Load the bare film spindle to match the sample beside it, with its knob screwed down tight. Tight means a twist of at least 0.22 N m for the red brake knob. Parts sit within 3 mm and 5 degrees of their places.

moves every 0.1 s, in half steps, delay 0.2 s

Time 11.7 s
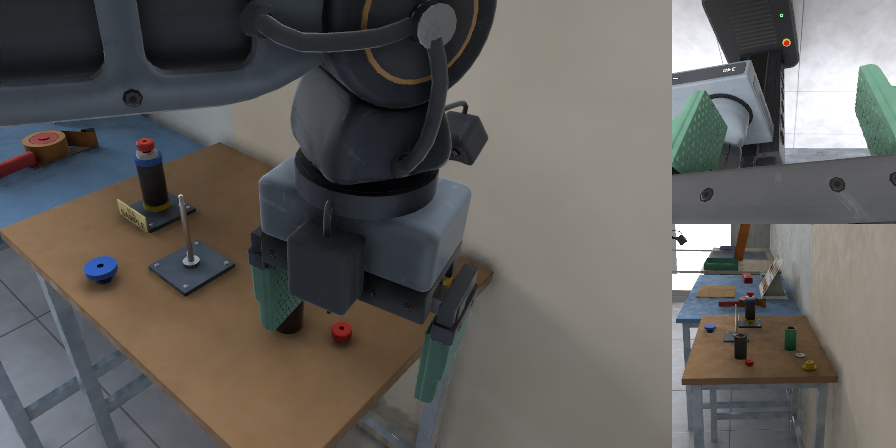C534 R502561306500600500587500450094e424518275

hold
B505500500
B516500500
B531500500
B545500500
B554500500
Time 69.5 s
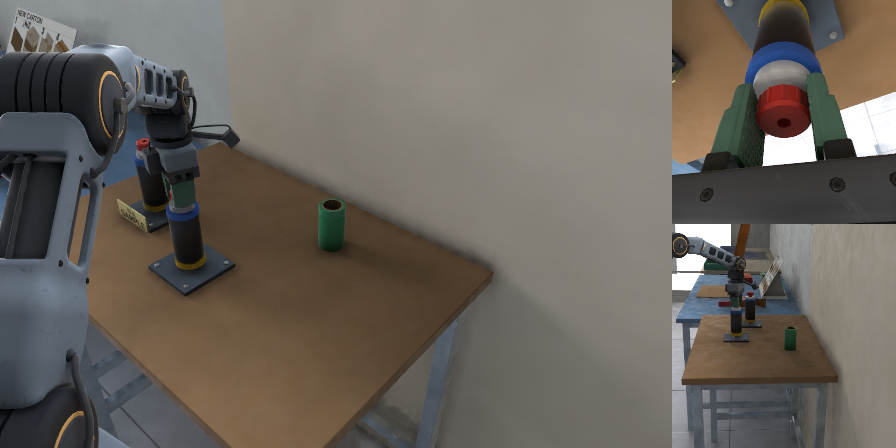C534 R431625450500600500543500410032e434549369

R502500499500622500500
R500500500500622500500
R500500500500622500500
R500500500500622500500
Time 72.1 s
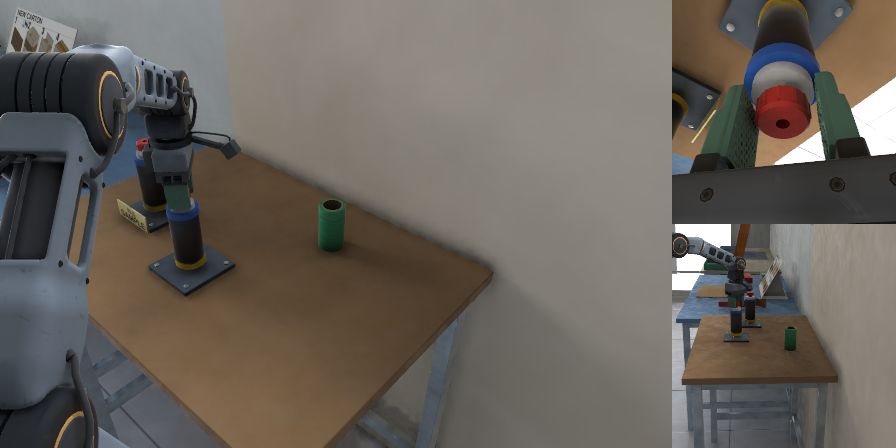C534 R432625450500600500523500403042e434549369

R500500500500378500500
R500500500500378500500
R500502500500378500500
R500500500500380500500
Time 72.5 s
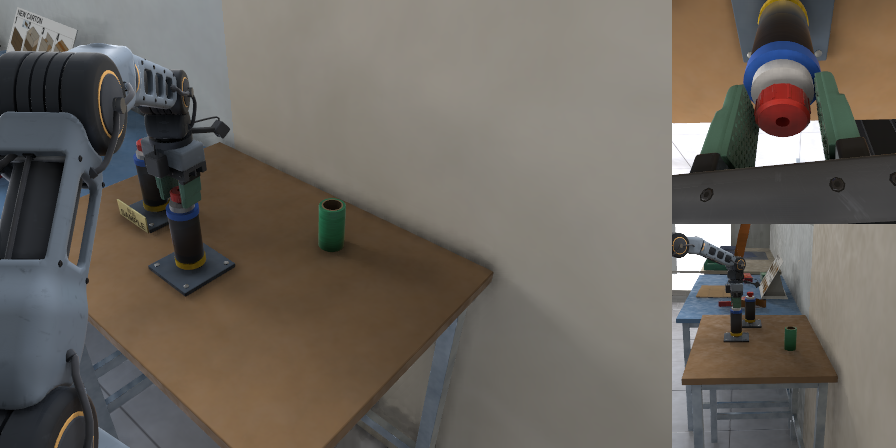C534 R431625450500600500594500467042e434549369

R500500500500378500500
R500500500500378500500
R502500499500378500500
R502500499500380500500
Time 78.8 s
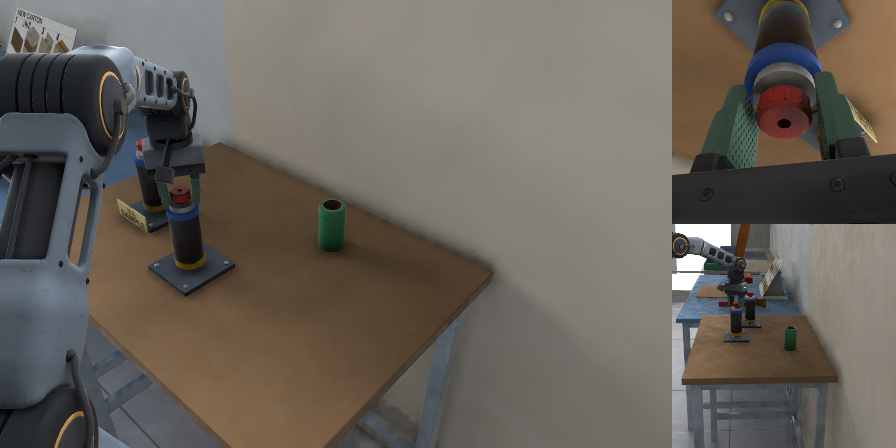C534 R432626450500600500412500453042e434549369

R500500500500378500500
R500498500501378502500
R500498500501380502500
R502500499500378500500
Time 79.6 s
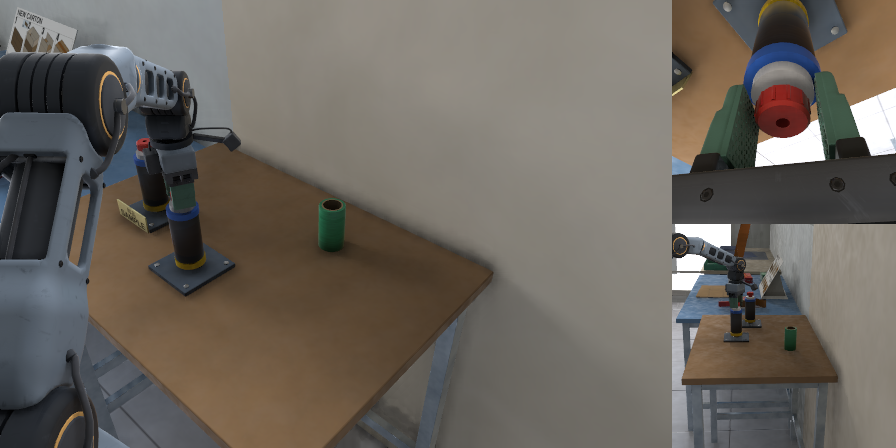C534 R431626450500600500563500423042e434549369

R500498500500378500500
R500500500500378500500
R500500500500380500500
R500500500500378500500
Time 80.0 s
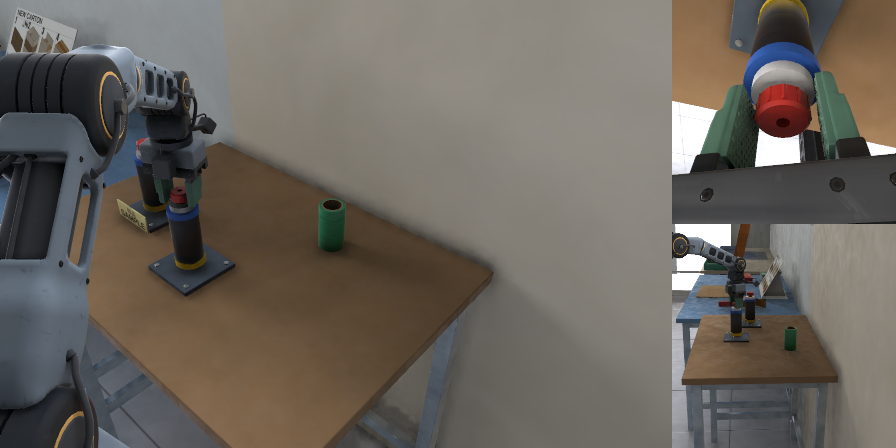C534 R432626450500600500599500489042e434549369

R500500500500378500500
R500500500500378500500
R500500500500378500500
R500500500500378500500
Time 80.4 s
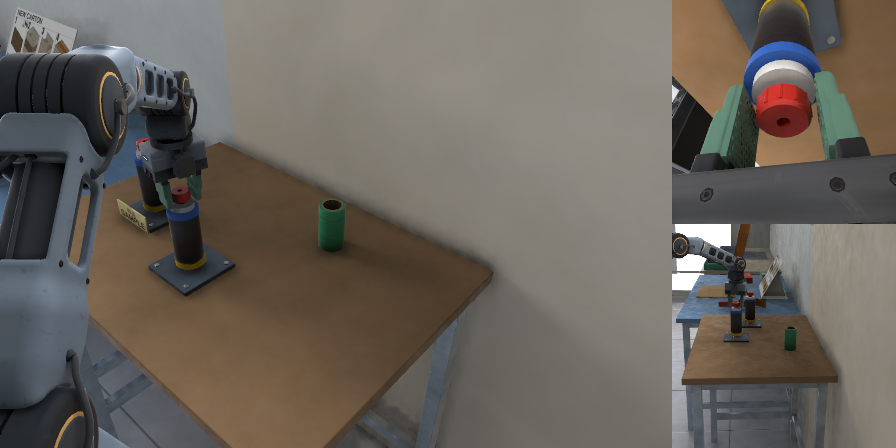C534 R431626450500600500563500577042e434549370

R500500500500378500500
R500500500500378500500
R500500500500380500500
R500500500500380500500
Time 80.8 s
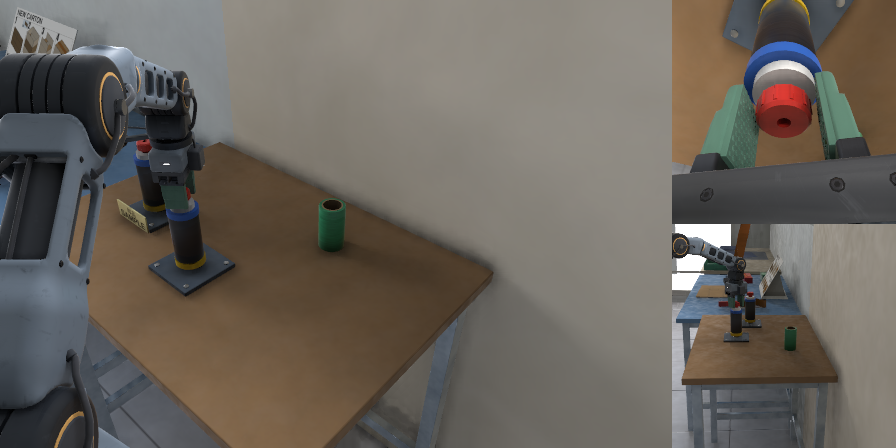C534 R431626450500600500480500598042e434549370

R502500499501378502500
R502498499501378502500
R502498499500406500500
R500500500500452500500
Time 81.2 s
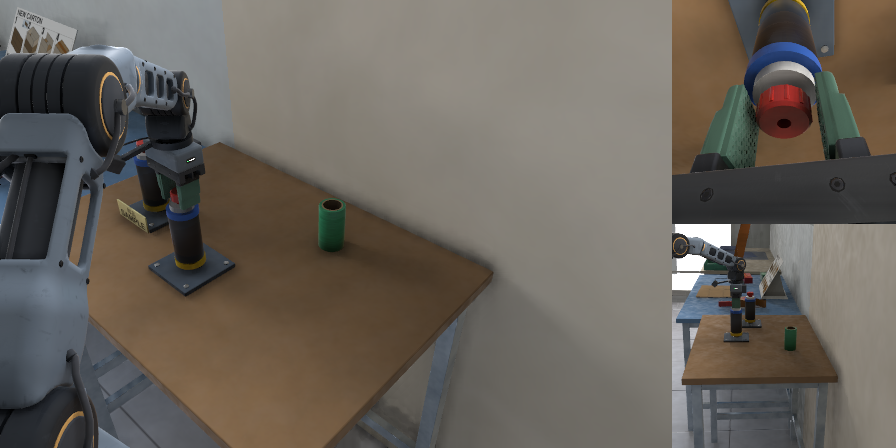C534 R431626450500600500417500556042e434549370

R498500501500486500500
R500500500
hold
R500500500500502500460
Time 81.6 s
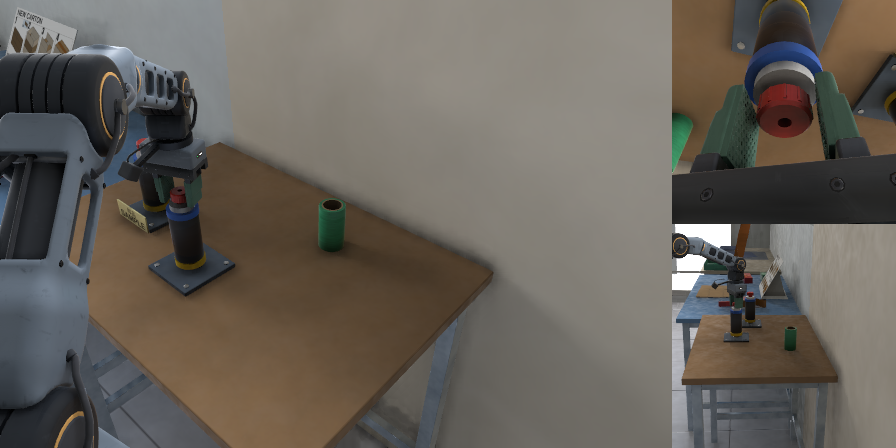C534 R431626450500600500404500526042e434549370

R500500500500500500460
R500500500500500500460
R500500500500500500462
hold
hold
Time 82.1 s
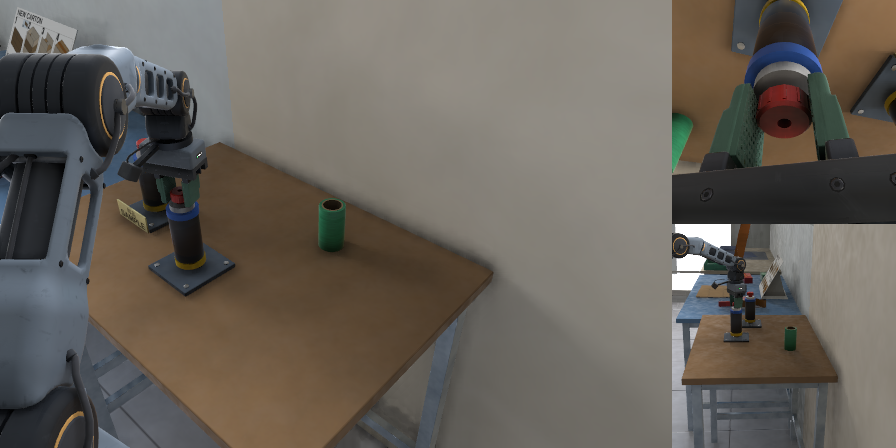C534 R431626450500600500404500527033e434549370

R502498499500528500500
R502500499500574500500
R502500499500608500500
R502500499500620500500
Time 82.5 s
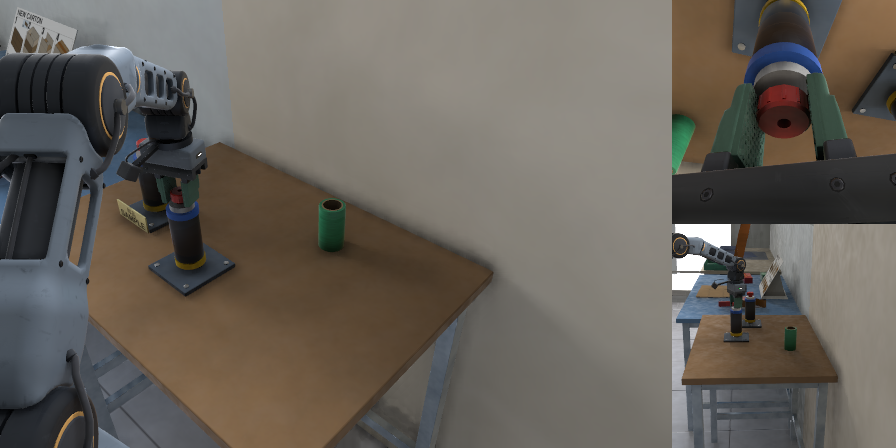C534 R431626450500600500408500540032e434549369

R502500499500622500500
R502500499500622500500
R502500499500622500500
R502500499500622500500
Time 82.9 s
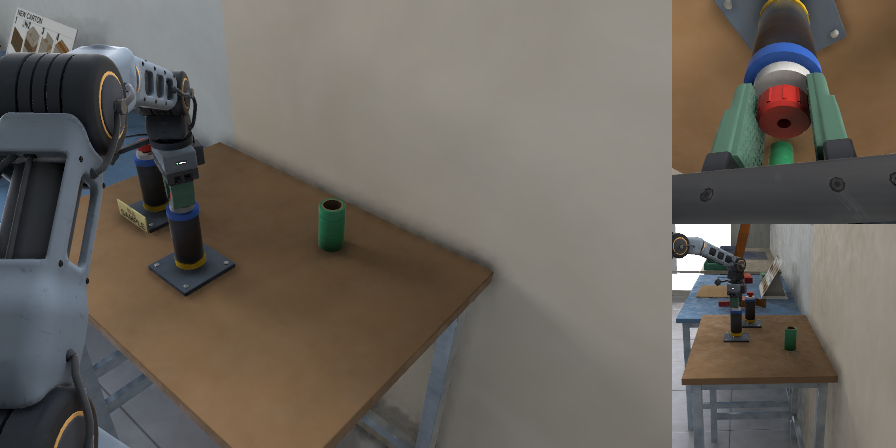C534 R431626450500600500471500596032e434549369

R502500499500622500500
R502500499500622500500
R502500499500622500500
R502500499500622500500
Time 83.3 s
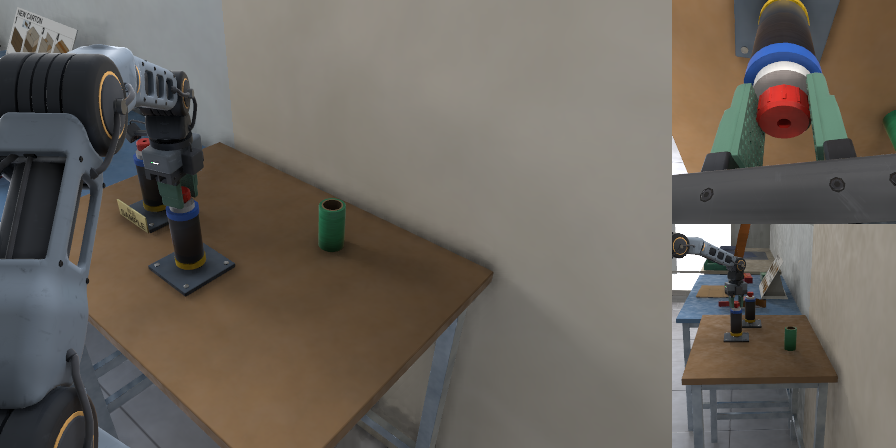C534 R431626450500600500556500583032e434549369

R502500499500622500500
R502500499500622500500
R502500499500622500500
R502500499500622500500
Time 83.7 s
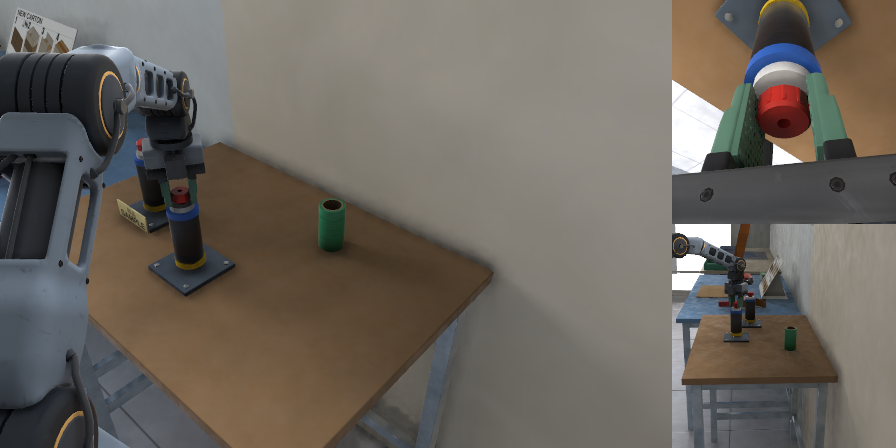C534 R431626450500600500600500509032e434549369

R502500499500622500500
R502500499500622500500
R502500499500622500500
R502500499500622500500
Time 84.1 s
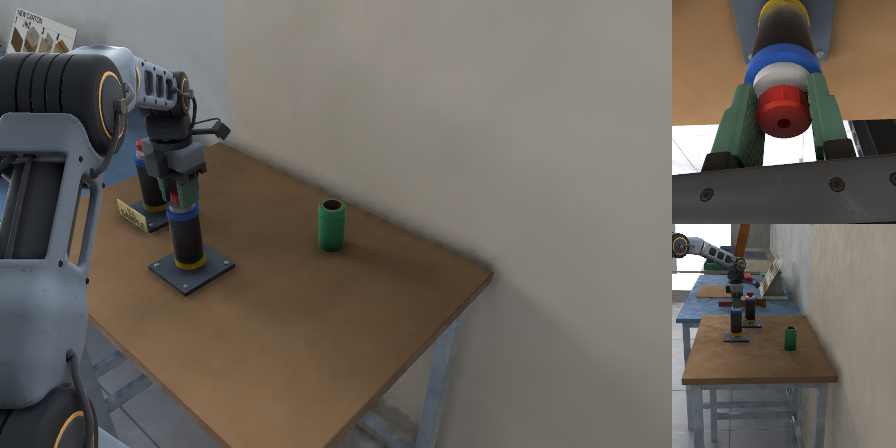C534 R431626450500600500570500428032e434549369

R502500499500622500500
R502500499500622500500
R502500499500622500500
R502500499500622500500
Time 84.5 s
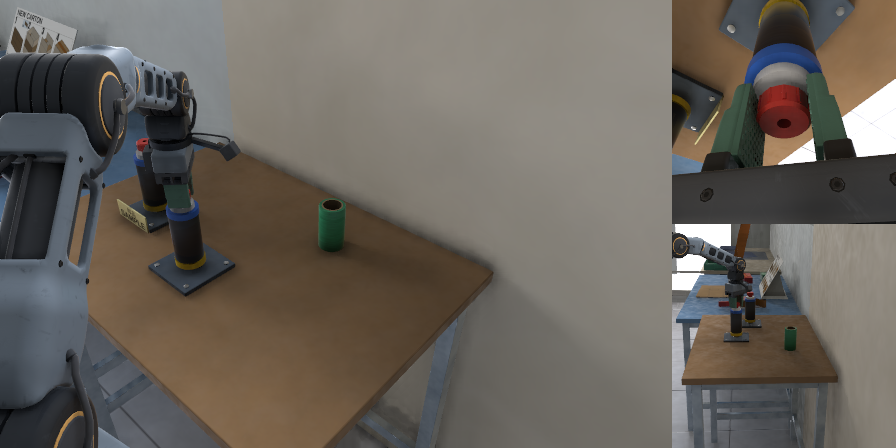C534 R431626450500600500489500401032e434549370

R500500500500622500500
R500500500500622500500
R500500500500596500500
R500500500501548502500
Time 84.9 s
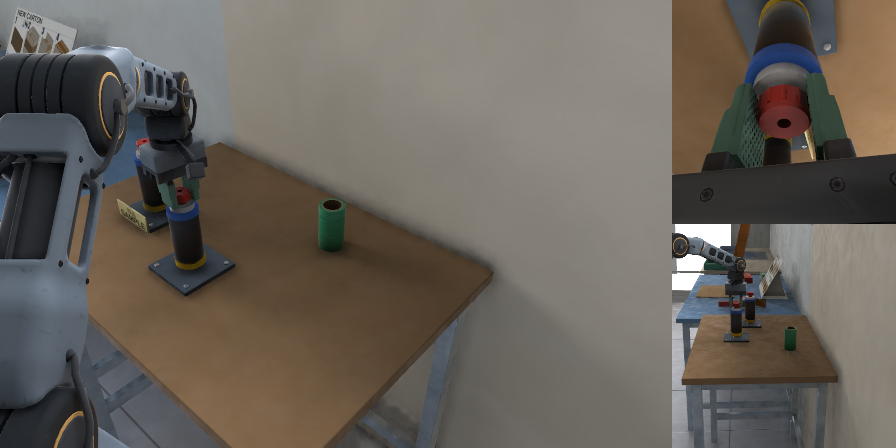C534 R431626450500600500416500446032e434549370

hold
hold
R502500499500500500514
R502500499500500500510
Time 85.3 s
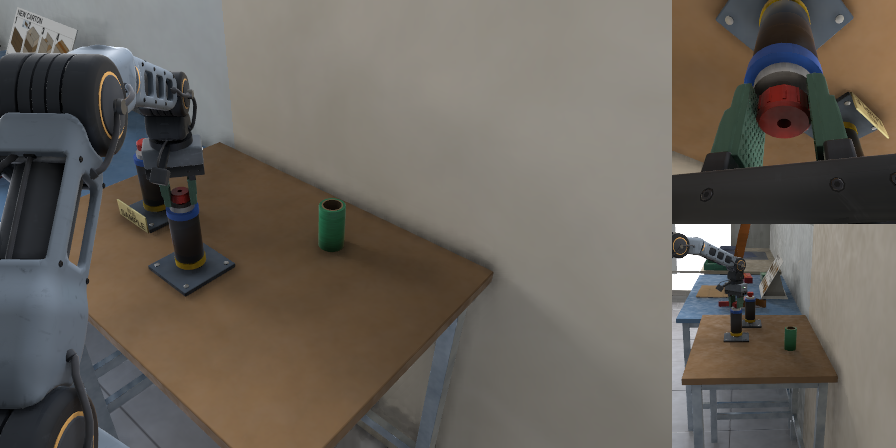C534 R431626450500600500403500476032e434549370

hold
hold
hold
hold
R498500501500492500500
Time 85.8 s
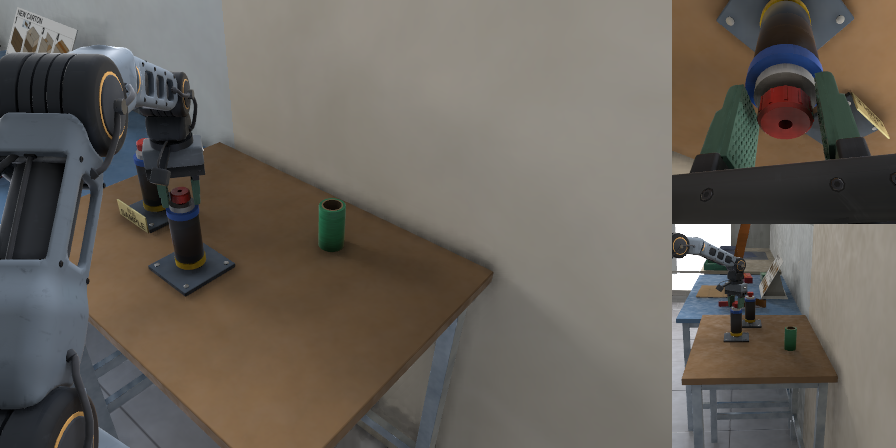C534 R432626450500600500403500476042e434549369

R500500500500450500500
R500500500500404500500
R500498500500382500500
R500498500500378500500
